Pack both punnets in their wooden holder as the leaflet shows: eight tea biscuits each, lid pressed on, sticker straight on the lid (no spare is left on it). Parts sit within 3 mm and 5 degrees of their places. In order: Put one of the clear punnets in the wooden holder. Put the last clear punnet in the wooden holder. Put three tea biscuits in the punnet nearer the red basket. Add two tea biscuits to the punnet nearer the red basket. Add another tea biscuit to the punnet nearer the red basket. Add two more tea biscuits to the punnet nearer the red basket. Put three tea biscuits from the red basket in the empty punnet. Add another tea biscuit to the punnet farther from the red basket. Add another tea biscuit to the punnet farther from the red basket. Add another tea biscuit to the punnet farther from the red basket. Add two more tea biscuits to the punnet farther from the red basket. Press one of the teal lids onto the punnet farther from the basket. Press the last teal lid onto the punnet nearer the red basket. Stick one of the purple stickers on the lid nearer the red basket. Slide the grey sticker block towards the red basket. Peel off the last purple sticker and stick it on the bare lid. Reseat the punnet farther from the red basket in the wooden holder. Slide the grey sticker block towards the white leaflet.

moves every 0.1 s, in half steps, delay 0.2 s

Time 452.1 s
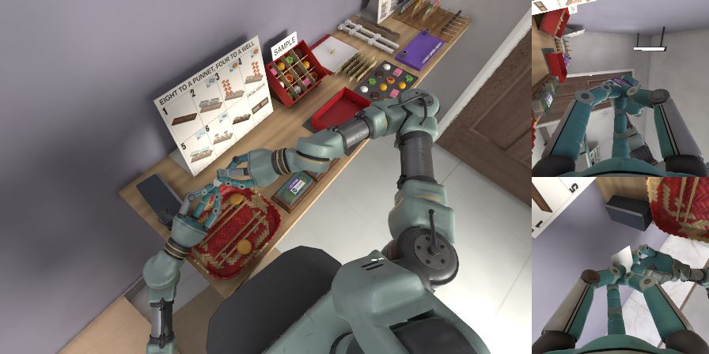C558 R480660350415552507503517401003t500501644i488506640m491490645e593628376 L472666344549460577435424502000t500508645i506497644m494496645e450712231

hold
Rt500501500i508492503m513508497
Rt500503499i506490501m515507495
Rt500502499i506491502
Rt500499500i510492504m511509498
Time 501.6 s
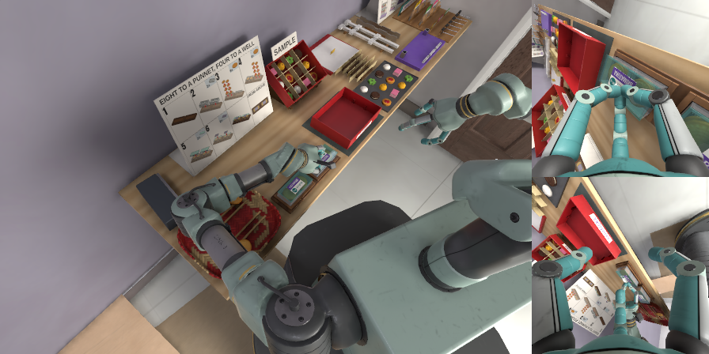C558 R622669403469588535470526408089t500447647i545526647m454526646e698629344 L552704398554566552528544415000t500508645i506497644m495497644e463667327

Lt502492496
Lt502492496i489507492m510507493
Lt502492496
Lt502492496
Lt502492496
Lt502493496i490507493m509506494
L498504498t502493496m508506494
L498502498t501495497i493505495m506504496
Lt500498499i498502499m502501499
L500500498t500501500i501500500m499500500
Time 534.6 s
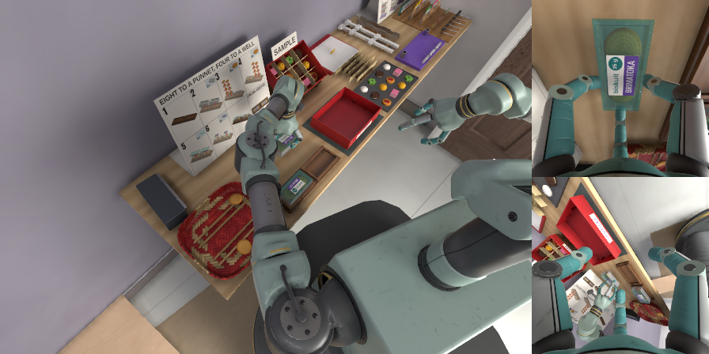C558 R622669403469588535470526408089t500447647i545526647m454526646e698629344 L523709417500600500598500479059t500541647i531481646m469482646e498639351

L529486479
L537486476500498500500
L545486470i490508496
L554486466
L558488461500498500500
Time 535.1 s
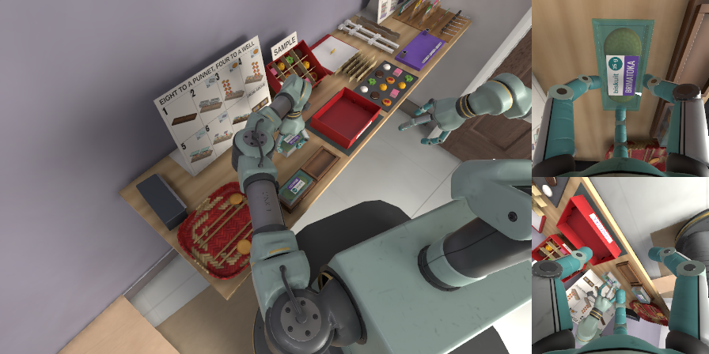C558 R622669403469588535470526408089t500447647i545526647m454526646e698629344 L529706414500600499598500480059t500541647i531481646m469482646e497637351

L558490457
L556494453
L554498451500498498500
L554500451
L552502452500496498500
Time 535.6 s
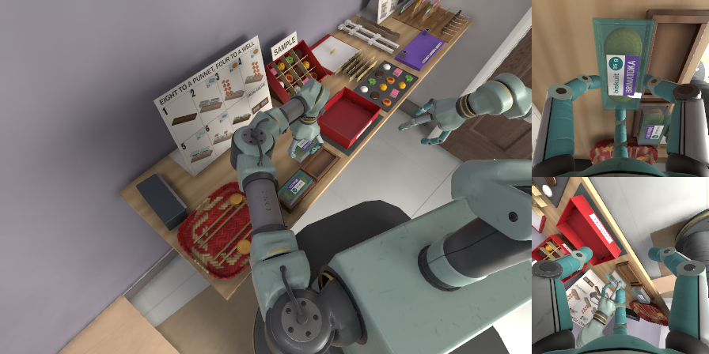C558 R622669403469588535470526408089t500447647i545526647m454526646e698629344 L539704407500600499598500481059t500541647i532482646m470483646e496636351

L548500456e510510500
Re498500504 L542500460
L534500466
L527504471
L519504481
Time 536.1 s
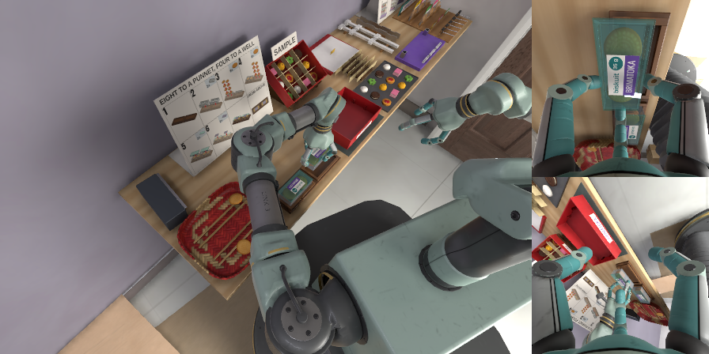C558 R622669403469588535470526408089t500447647i545526647m454526646e698628344 L549704398500600500599500483059t500541647i532482646m470483646e497638351

L515506487
L508508490
L502508494
hold
L498504498
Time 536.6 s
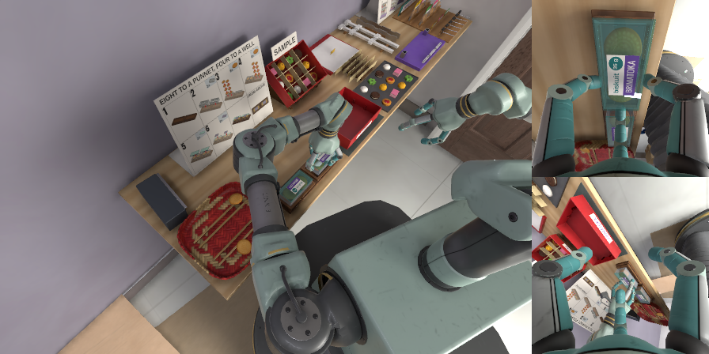C558 R622669403469588535470526408089t500447647i545526647m454526646e698629344 L552705396500600499599499483059t500541647i532482646m470483646e498639351

hold
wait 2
L498500496
L498502494
hold
L498504496
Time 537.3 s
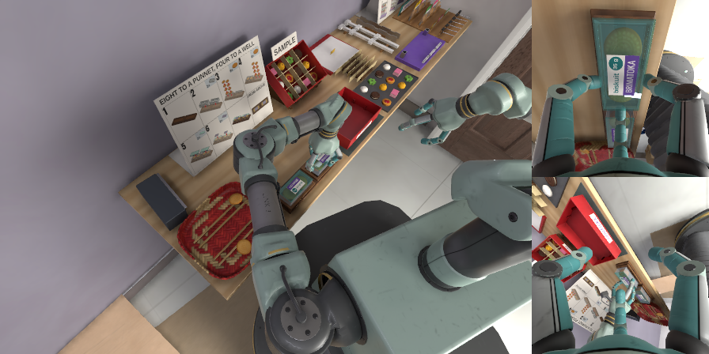C558 R622669403469588535470526408089t500447647i545526647m454526646e698629344 L552705396500600499599499483059t500541647i532482646m470483646e498639351

L498506496
L498508496
L498510498
L500510498
L500510498
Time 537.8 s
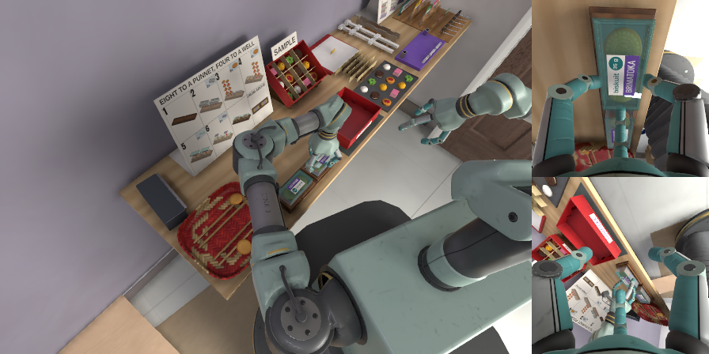C558 R622669403469588535470526408089t500447647i545526647m454526646e698629344 L552706396500600499599499483059t500541647i532482646m470483646e497640351

L500510496
hold
L498506496
hold
hold
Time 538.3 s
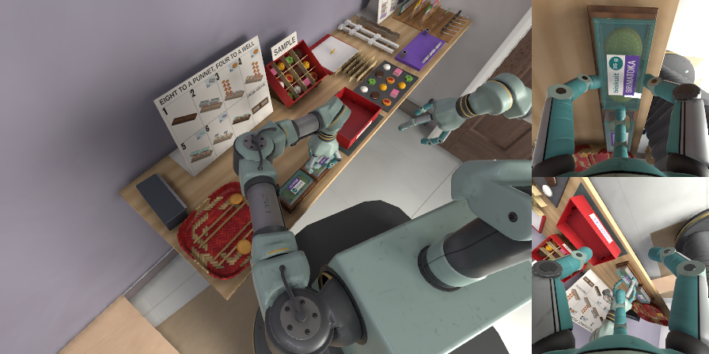C558 R622669403469588535470526408089t500447647i545526647m454526646e698629344 L552708396500600499599499483059t500541647i532482646m470482646e497641351

L500502498
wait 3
Lt500496499i495503499m505503499
Lt500501500i500500501m501500500
Lt500502500i501499500m499499500
Lt500503500i502499500m498499500
L500502498t500501500i501500500
L502502498t500502500i502499500m498499500
L504502498t500504500i506497500m492495500
Lt500503500i506496500
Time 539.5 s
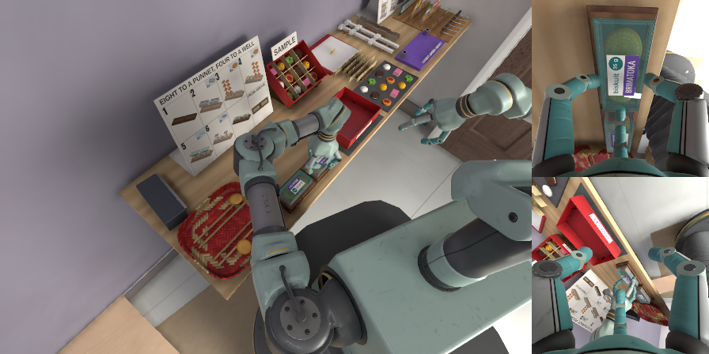C558 R622669403469588535470526408089t500447647i545526647m454526646e698629344 L552708396500600499599499483065t500544647i534480646m468481646e498641351

Li505497500
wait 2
Lm499500500
hold
L498496496
L498490498
L498476498
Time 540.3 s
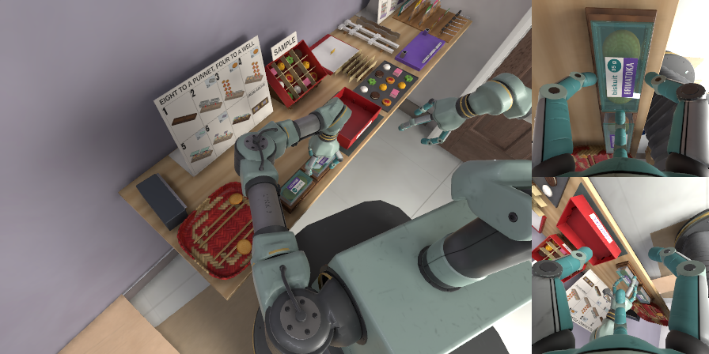C558 R622669403469588535470526408089t500447647i545526647m454526646e698629344 L553709396501600499599499483077t500547647i540477646m460477646e498641351

L498458498
L498440496500498502500t500501500i501499500m499499500
L498426496500494502500
L486422491500490500500t500502500i503498500m497498500
L467424484500486500500t500502500
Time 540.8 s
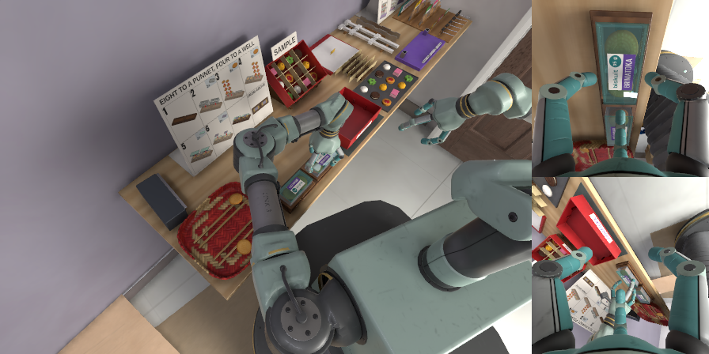C558 R622669403469588535470526408089t500447647i545526647m454526646e698629344 L553703396500600499599500483078t500547647i540477646m460477646e498637351

L433440473500480500500t500504500i505498500m496498500
L400464461500474500500
L374484454500472500500t500505500i505498500m495498500
L360496449500470500500i503498500e372502448
L354502447500472500500t500505500i504497500m495497500e373508436
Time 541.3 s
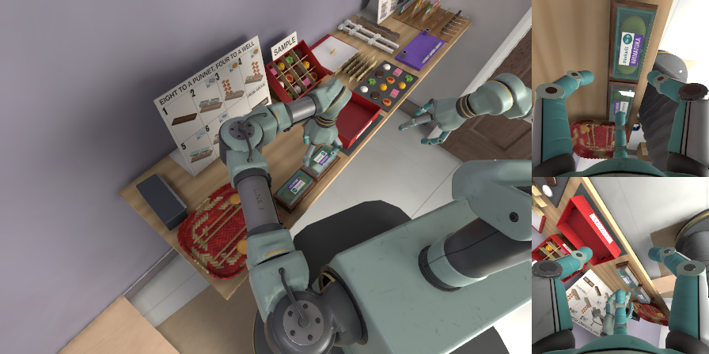C558 R622669403469588535470526408089t500447647i545526647m454526646e698629344 L544690393500600500600500493086t500551647i545474646m456474646e488628349

Re498498504 L354504445500472500500m497498500
L353508443498472500500t500505500i504497500m496497500
L352508445498472500500
L352506445498472500500t500505500i504498500m496497500
L354504445500472500500m497498500
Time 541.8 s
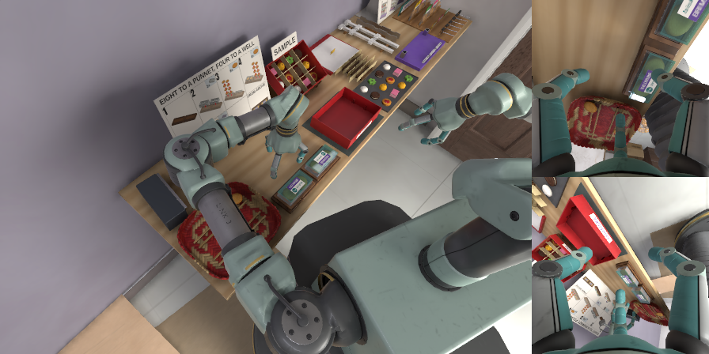C558 R622669403469588535470526408089t500447647i545526647m454526646e698628344 L513690382500600500599500515100t500558647i550471646m450471646e458630333

L354504445500472500500t500505500i505498500m496498500
L354506445500472500500t500503500
L355506443500472500500t500504500i505497500m496498500
L355506443500472502500t500503500i503498500
L355506443500472502500t500505500i504497500m495497500
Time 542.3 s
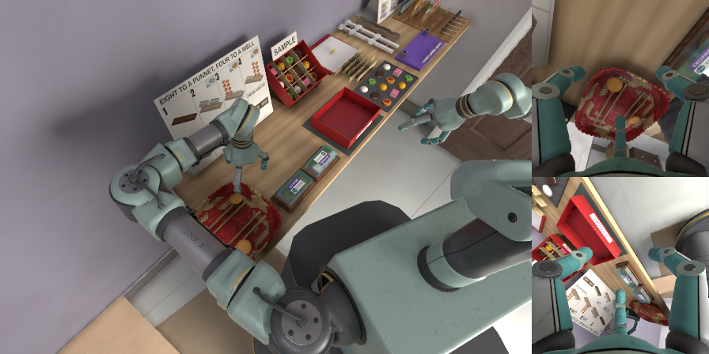C558 R622668403469588535470526408089t500447647i545526647m454526646e698628344 L487690373501600500595499532111t500564647i555469647m445468647e443630317

L354504445500472500500
L354504445500472500500t500505500i504498500m495497500
L354504445500472500500
L360506447498474500500t500504500i504498500m497498500
L370506450498476500500m498499500
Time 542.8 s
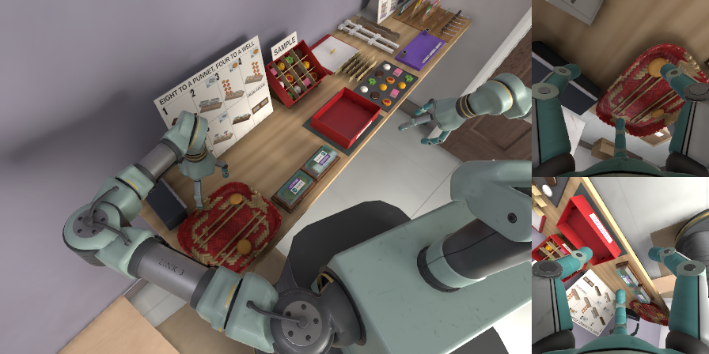C558 R622669403469588535470526408089t500447647i545526647m454526646e698629344 L456691361501600500586499551125t500571647i561465647m439465647e429629293

L388504457500478500500t500502500m498499500
L408504464500482502500i501499500
L429504473500486502500t500501500i501499500m499499500
L451504480500490502500
L469502487
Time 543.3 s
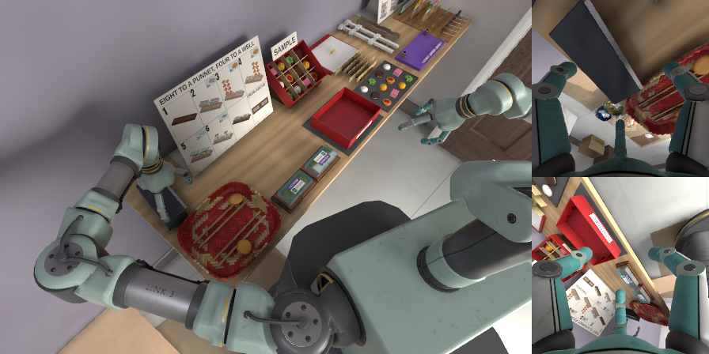C558 R622668403469588535470526408089t500447647i545526647m454526646e698629344 L432692353501600500577499564133t500574647i564463647m436463647e426629282

hold
hold
hold
hold
hold
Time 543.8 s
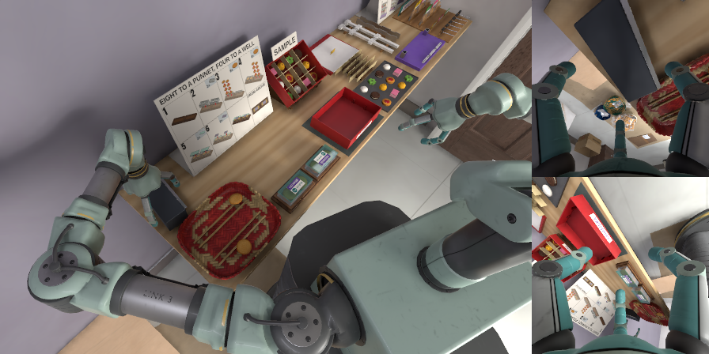C558 R622668403469588535470526408089t500447647i545526647m454526646e698628344 L427692351500600500575500566134t500575647i565462647m435462647e426629280

hold
L502502500
hold
L502502500
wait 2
L502506500
L502514504
L502526508
L501538512
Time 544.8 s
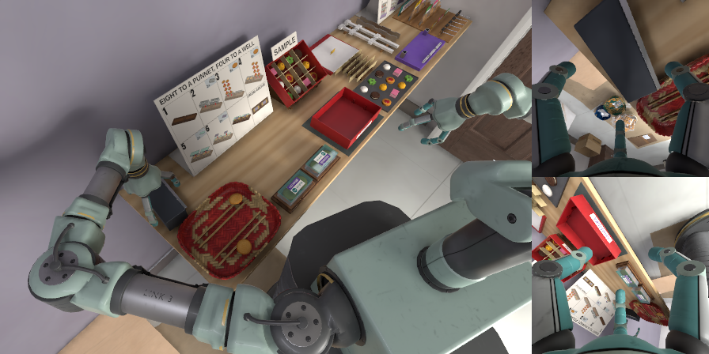C558 R622668403469588535470526408089t500447647i545526647m454526646e698628344 L427692351500600500575500566134t500575647i565462647m435462647e426629280

L500548510
L500552508
L500554504
L502552502
L502544498
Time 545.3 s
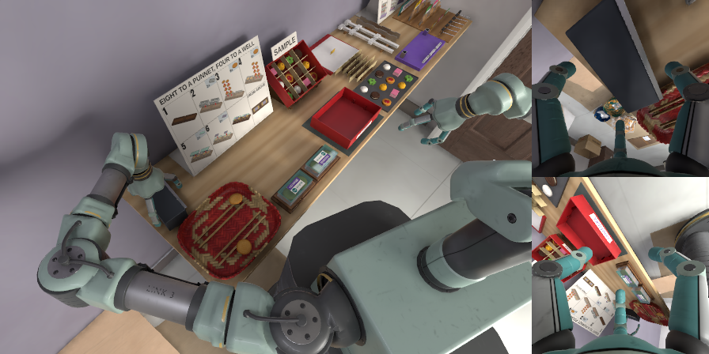C558 R622669403469588535470526408089t500447647i545526647m454526646e698628344 L427700353500600499575500566134t500575647i565462647m435462647e427633283

L500532498
L500520498500498500500
L500510498
hold
hold
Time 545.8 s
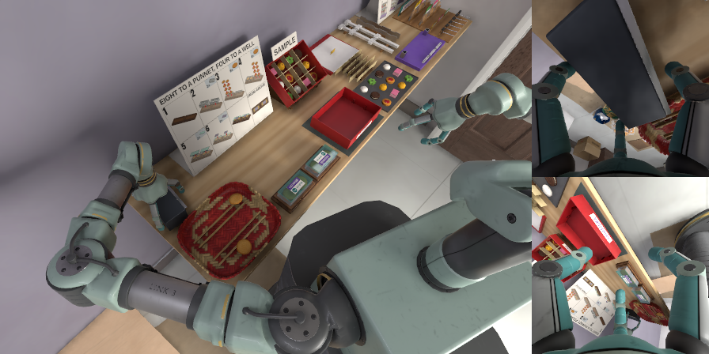C558 R622668403469588535470526408089t500447647i545526647m454526646e698628344 L428707354500600500575500566134t500575647i565462647m435462647e427636284

hold
Lt500491500i493504500m507505500
Lt500487500i490506500m510506500
Li490506500m510506500
Lt500493500i490506500m510506500
Lt500496500i490506500m510506500
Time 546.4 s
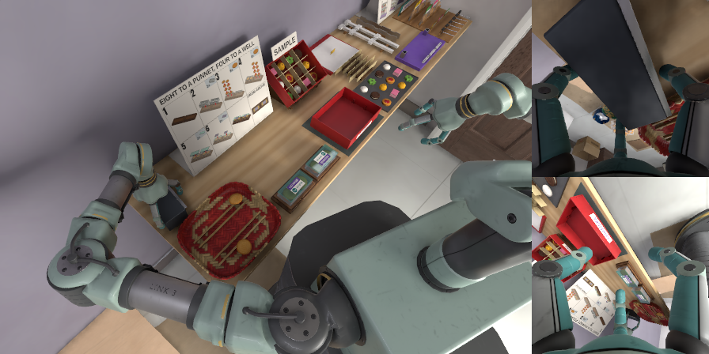C558 R622668403469588535470526408089t500447647i545526647m454526646e698629344 L428707354500600499574500567116t500565647i558467647m443467647e427636284

Lt500496500i490506500m510506500
Lt500495500i501499500m510506500
Lm510507500
Lt500505500m510507500
hold
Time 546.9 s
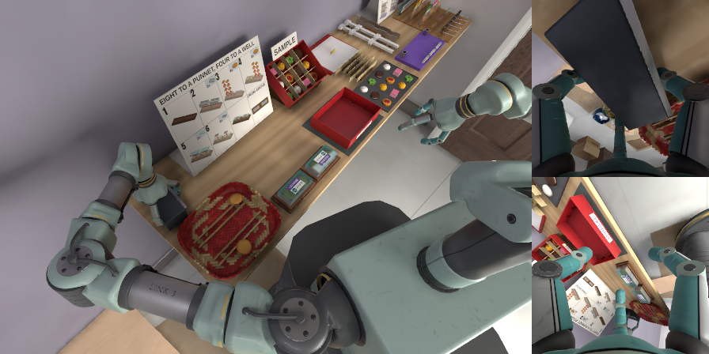C558 R622668403469588535470526408089t500447647i545526647m454526646e698628344 L427707353500600499574500567099t500559647i550470647m452471647e427636284

Lm509508500
Lm509508500
Lm509508500
hold
Lm509508500
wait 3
L502500502502500500500m508508499
hold
Lm508508499
Lt500493500i497503500m502504499
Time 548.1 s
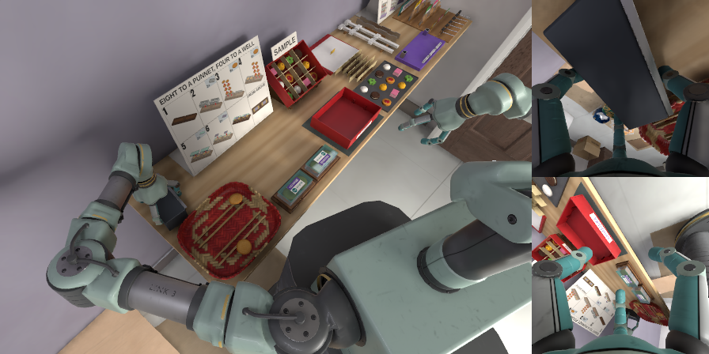C558 R622668403469588535470526408089t500447647i545526647m454526646e698628344 L427707353500600499575500567101t500564647i552469647m458472647e427636284

Lt500480499i481512499m516513496
Lt500469497i467520495m530521490
Lt500467495i463522491m538526485
L500500504t500468495i471522492m533527486
L500498508502498498500t500465494i477525491m527529486
L497496514502496498500t500466494i481526492m523531487
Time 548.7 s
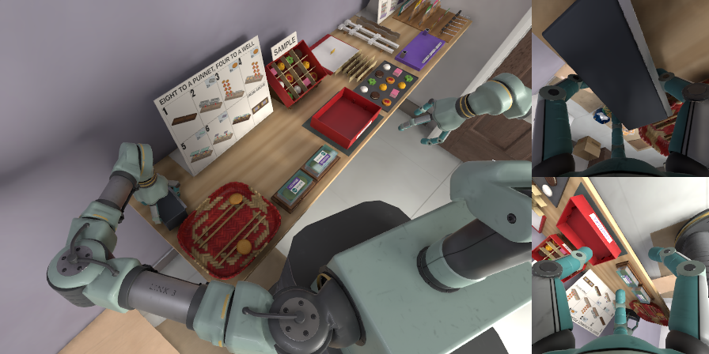C558 R622669403469588535470526408089t500447647i545526647m454526646e698628344 L428708353500600499575501567081t500557646i536472646m468472645e427636284

L497496524502494498500i482527491
L496496532504492498500i483527492m522532487
L496496540504490498500
L496496544504490498500i485527492m522532487
L496494546504490498500m521532488
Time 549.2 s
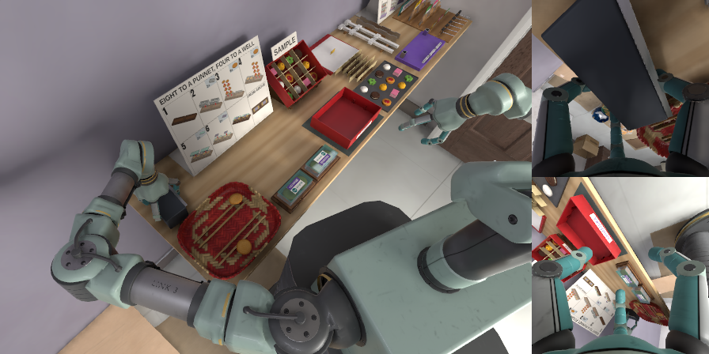C558 R622668403469588535470526408089t500447647i545526647m454526646e698628344 L428708356500600498572501569078t500556646i533471646m470472645e428637288

L496494546504490498500i487528493m521533488
L496494544504490498500
L498494538504492498500i489529493m520533488
L498494532506494498500
L499494526i490529493m519533488
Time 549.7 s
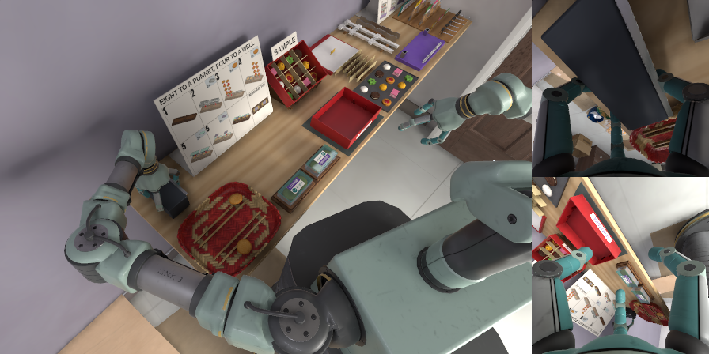C558 R622669403469588535470526408089t500447647i545526647m454526646e698628344 L427708364500600497567502574077t500556646i532471646m470472645e431637296

L499494518506498498500i491530493m519534488
hold
Li493530494m518534488
hold
Li494530494m516535488
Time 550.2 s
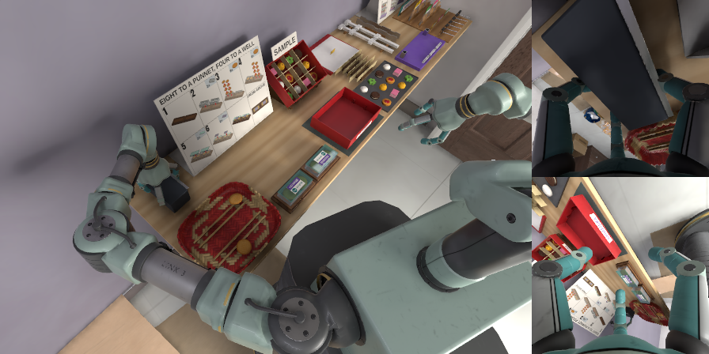C558 R622668403469588535470526408089t500447647i545526647m454526646e698629344 L426708367500600498565502576077t500556646i533472646m470473645e432637299

hold
Li496531494m516535489
L500494504t500477498i493518497m515521494
L498496502t500494500i499504500m503505500
L496496500t500501500i501499500m499499500
L494496498t500502500i503499500m498499500
Lt500502500i504500500m497499500
Lt500503500i508499500m494499500
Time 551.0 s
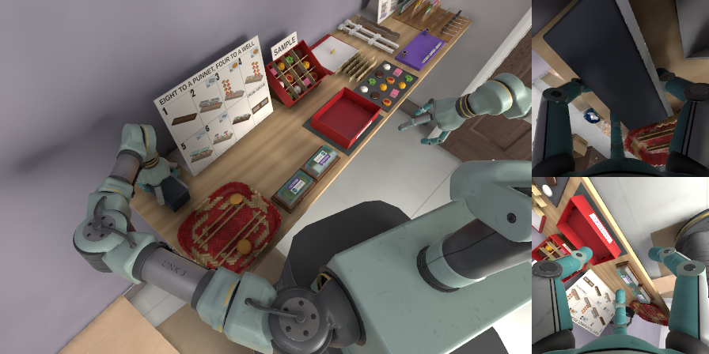C558 R622669403469588535470526408089t500447647i545526647m454526646e698628344 L426707368500600499565501576083t500560646i533470646m468471646e432637298

Lt500511500i521493500m478494500
L500502496t500522500i532490499m472492501
Lt500518500i526492499m474492500
Lt500508501i514497500
Lt500499500m493498499
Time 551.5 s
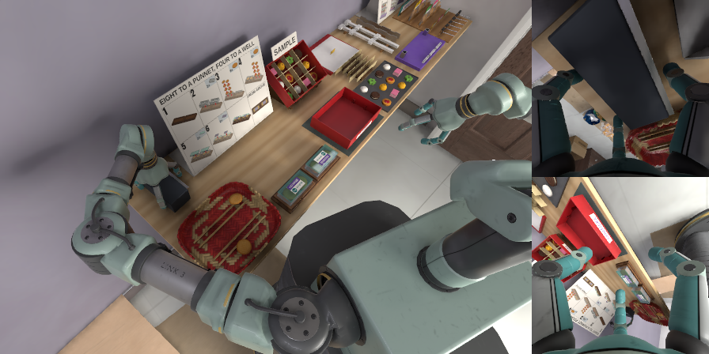C558 R622669403469588535470526408089t500447647i545526647m454526646e698628344 L426707367501600500565500576125t500577646i558463647m445465647e432637298

Lt500495501i500501501m497500500
Lt500496500
L500496498t500497500
L500488498
L500472498
L500458498
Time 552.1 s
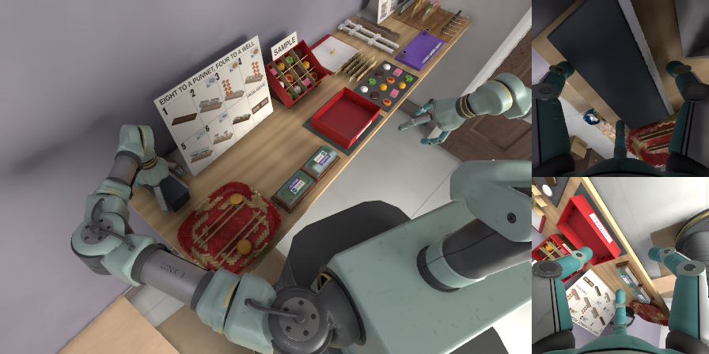C558 R622669403469588535470526408089t500447647i545526647m454526646e698629344 L426706367501600500565499576137t500576647i566461647m434462647e431637297

L500442498
L500430498500502500500
L509422482498504500500
L518418463498508500500
L529424435500510500500
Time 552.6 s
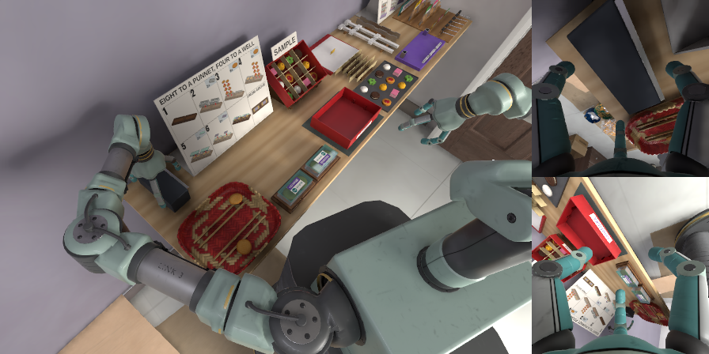C558 R622669403469588535470526408089t500447647i545526647m454526646e698629344 L426697367501600500565499576137t500576647i566461647m434462647e431632297

L536434414500510500500
L543444396500510500500
L545448390500510500500
L545452392500510498500
L543456398498508498500
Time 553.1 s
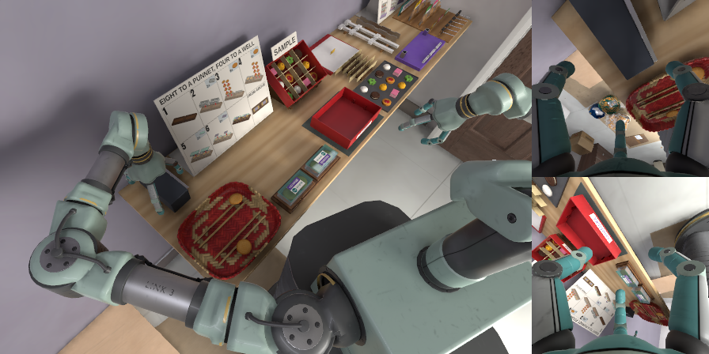C558 R622668403469588535470526408089t500447647i545526647m454526646e698629344 L433681351500600500571500571137t500576647i566461647m434462647e426624281

L538462412498508498500
L532468425
L525478445
L518486461
L509492476498502500500
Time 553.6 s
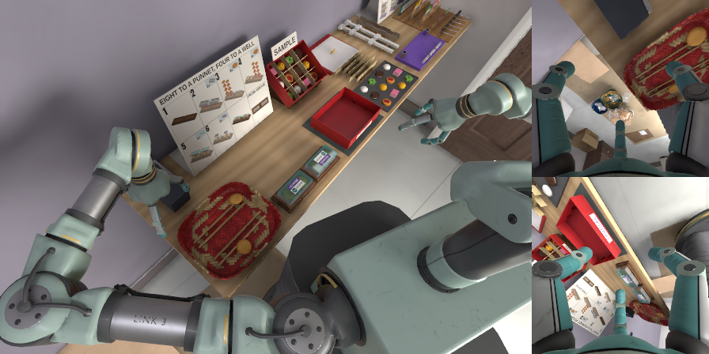C558 R622668403469588535470526408089t500447647i545526647m454526646e698628344 L440674336500600500574500567137t500576647i566461647m434462647e424621268

hold
L502500494500502500500
hold
hold
hold
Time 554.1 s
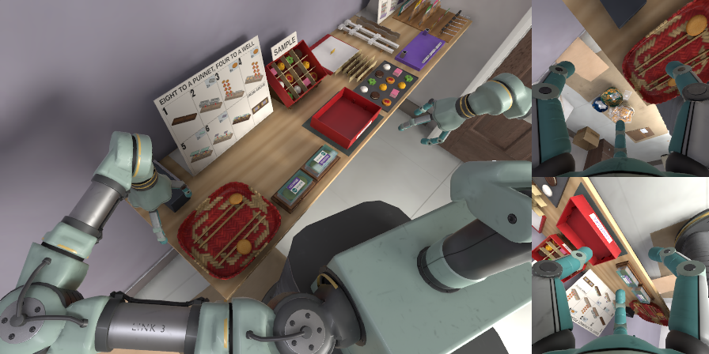C558 R622669403469588535470526408089t500447647i545526647m454526646e698628344 L441672332500600500575500566137t500576647i566461647m434462647e424621264

hold
hold
hold
hold
hold
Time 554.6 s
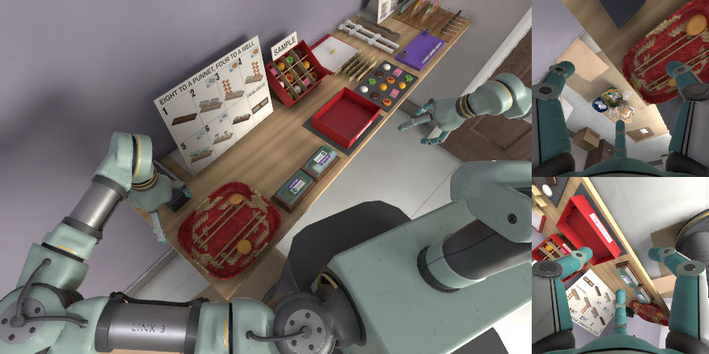C558 R622668403469588535470526408089t500447647i545526647m454526646e698628344 L441673332500600500575500566137t500576647i566461647m434462647e424621264

hold
hold
hold
hold
hold
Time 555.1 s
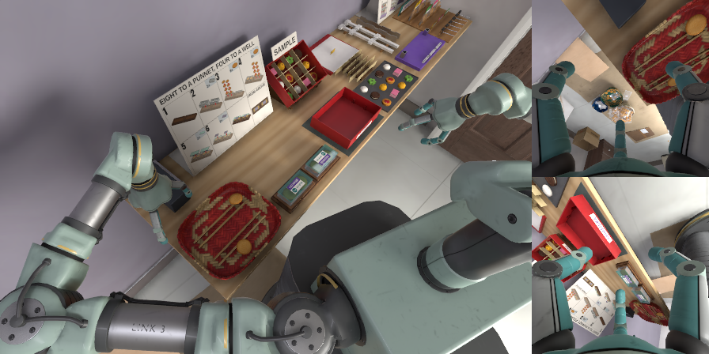C558 R622668403469588535470526408089t500447647i545526647m454526646e698628344 L441673332500600500575500566137t500576647i566461647m434462647e424621264

done
